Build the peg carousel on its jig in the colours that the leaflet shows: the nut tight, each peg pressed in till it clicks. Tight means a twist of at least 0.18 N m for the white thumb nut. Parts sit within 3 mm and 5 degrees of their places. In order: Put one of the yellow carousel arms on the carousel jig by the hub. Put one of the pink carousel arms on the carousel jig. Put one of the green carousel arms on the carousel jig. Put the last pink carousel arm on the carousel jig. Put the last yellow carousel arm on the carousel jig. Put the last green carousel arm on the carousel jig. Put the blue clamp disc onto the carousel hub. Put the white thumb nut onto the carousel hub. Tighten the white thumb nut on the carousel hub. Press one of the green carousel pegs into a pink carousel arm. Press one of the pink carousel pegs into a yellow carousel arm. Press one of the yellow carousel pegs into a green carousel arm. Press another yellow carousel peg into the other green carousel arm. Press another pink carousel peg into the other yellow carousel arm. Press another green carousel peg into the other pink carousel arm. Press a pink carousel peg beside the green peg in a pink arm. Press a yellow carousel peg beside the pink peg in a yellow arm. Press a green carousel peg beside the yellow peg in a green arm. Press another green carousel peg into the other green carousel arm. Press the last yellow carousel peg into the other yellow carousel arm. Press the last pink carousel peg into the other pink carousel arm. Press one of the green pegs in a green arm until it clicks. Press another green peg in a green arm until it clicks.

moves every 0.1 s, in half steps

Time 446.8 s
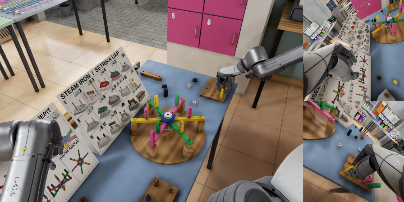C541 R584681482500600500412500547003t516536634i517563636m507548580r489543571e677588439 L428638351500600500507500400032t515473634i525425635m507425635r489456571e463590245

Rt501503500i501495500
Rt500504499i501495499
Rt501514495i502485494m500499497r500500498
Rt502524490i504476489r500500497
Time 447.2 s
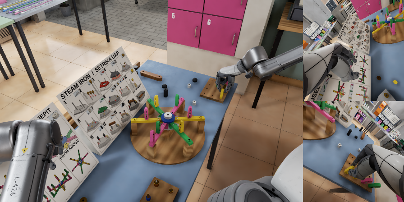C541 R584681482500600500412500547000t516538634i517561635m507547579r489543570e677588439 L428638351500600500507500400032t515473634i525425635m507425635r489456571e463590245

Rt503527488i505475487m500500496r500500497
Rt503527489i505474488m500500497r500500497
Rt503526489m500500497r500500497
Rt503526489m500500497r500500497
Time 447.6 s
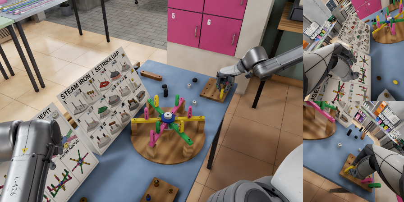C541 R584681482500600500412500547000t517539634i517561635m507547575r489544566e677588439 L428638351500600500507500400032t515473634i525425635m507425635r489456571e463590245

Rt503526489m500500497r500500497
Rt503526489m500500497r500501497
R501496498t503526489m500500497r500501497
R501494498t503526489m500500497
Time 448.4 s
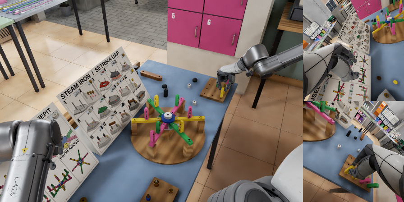C541 R584678482500600500412500547000t517539634i517561635m507548568r489546561e677586438 L428638351500600500507500400032t515473634i525425635m507425635r489456571e463590245

R503468497t503526489e493472492
R500456497t503526489e490462490
R498442499t503526489e493458487
R500432497t503526489e495454483
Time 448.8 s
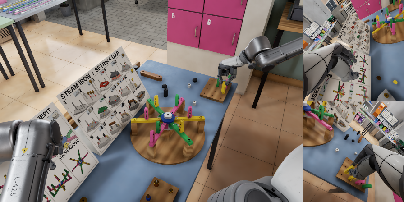C541 R583667482500600500412500547000t517539634i517561635m507548568r489547560e677579436 L428638351500600500507500400032t515473634i525425635m507425635r489456571e463591245

R500424497t503526489e498454480
R501414498t503526489e500456477
R495412496500504500500t503526489e499460479
R488414490500508500500t503526489e494462482
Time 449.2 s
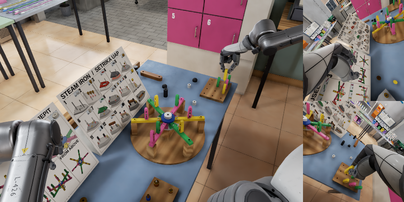C541 R582649481500600500413499549000t517539634i517561635m507548568r489547560e678570431 L428638351500600500507500400032t515473634i525425635m507425635r489456571e463591245

R469428481498514499500t503526489
R444450470500518500500t503526489i505474487
R426472464500520500500t503526489
R420486459500522500500t503526489
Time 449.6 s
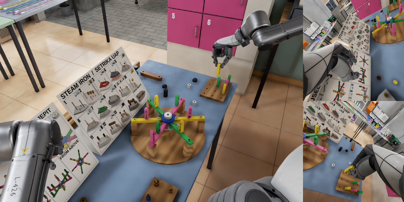C541 R569640474500600500421500561000t517539634i518560635m507548568r489547560e671563430 L428638351500600500507500400032t515473634i525425635m507425635r489456571e463591245

R420494456502526501500t503526489e424482511
R421496454502528501500t503526489
R421496452502528501500t503526489
R422498453502528501500t503526489
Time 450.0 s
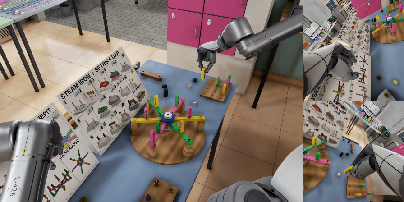C541 R551639464500600501435499576000t517539634i518560635m507548568r489547560e654559432 L428638351500600500507500400032t515473634i525425635m507425635r489456571e463591245

R424500454502530501500t503526489e402486498
R424502454502532501500t503526489e395484490
R424500454502532501500t503526489e392488485
R424498454502530501500t503526489e390490478
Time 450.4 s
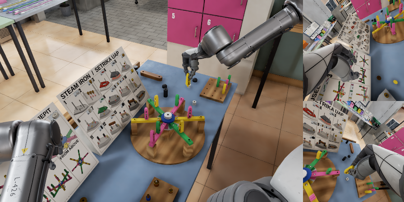C541 R533640454500600502456499590000t517539634i518560635m507548568r489547560e632556430 L427638351500600500507500400032t515473634i525425635m507425635r489456571e463591245

R424498454503530500500t503526489e389492469
R422498453503530500500t503526489e388498464
R423496456502528501500t503526489e392504459
R423496456502528501500t503526489
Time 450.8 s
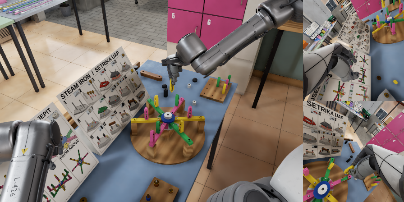C541 R515639445500600502477498597000t517539634i518560635m507548568r489547560e608555422 L427638351500600500507500400032t515473634i525425635m507425635r489456571e463591245

R424498457503526500500t503526489
R423498456503522500500t503526489
R423498456502522501500t503526489e405528446
R421496457502520501500t503526489e407534443
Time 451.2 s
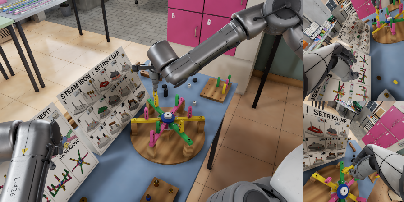C541 R497639435501600503495497600000t517539634i518560635m507548568r489547560e587559411 L427638351500600500507500400032t515473634i525425635m507425635r489456571e463591245

R423500458502514501500t503526489e413542445
R426508458502508501500t503526489e422550447
R436520464t504526489e431554455
R452538474t504526489
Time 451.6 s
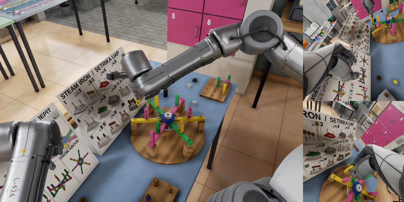C541 R481643427501600503501497600000t517539634i518560635m507548568r489547560e570569400 L427638351500600500507500400032t515473634i525425635m507425635r489456571e463591245

R471550485502500501500t504526489
R489552491t504526489
R498546496t504526489
R501538498t504526489
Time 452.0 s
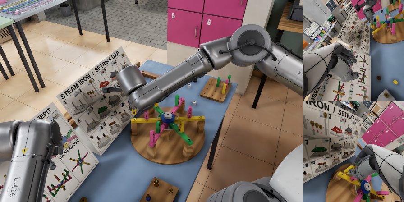C541 R478654425501600504501496600000t517539634i518560635m507548568r489547560e565577398 L428638351500600500507500400032t515473634i525425635m507425635r489456571e463591245

R503526500t504526489i504475488
R504516498t504526489
R503506497t504526489
hold
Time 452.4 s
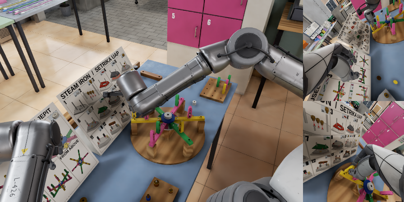C541 R478657425501600504501496600000t517539633i518560635m507548568r489547560e564580399 L427638351500600500507500400032t515473634i525425635m507425635r489456571e463591245

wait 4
R504498501
hold
hold
hold
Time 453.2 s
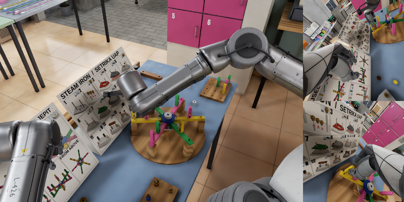C541 R478657425501600504501496600000t517539633i519560635m507548568r489547560e564580399 L427638351500600500507500400032t515473634i525425635m507425635r489456571e463591245

R505500497500504500500
R507502495500508500500
R504502495
hold
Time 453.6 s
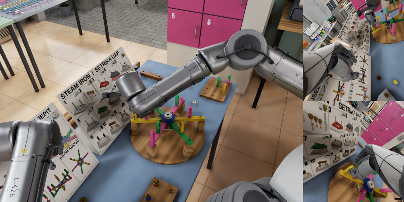C541 R478658425501600504504496600000t517539633i519560635m507548568r489547560e564581398 L427638351500600500507500400032t515473634i525425635m507425635r489456571e463591245

R504500498
hold
R503500500
R503502500
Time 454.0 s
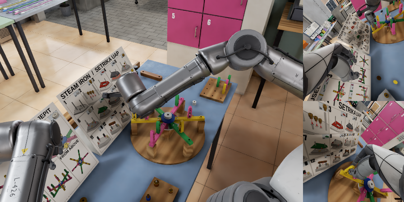C541 R478659425501600504504496600000t517539633i519560635m507548568r489547560e563581398 L428638351500600500507500400032t515473634i525425635m507425635r489456571e463591245

R504504498e497518507
R504506498e497522510
Re496518505
hold
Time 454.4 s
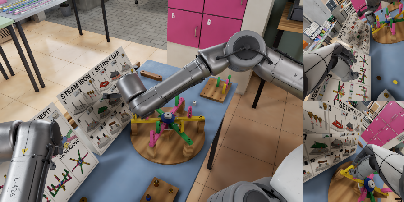C541 R478659425501600504504496600000t517539633i519560635m507548568r489547560e564583400 L428638351500600500507500400032t515473634i525425635m507425635r489456571e463591245

hold
hold
R503504500
R503506500
R503508500
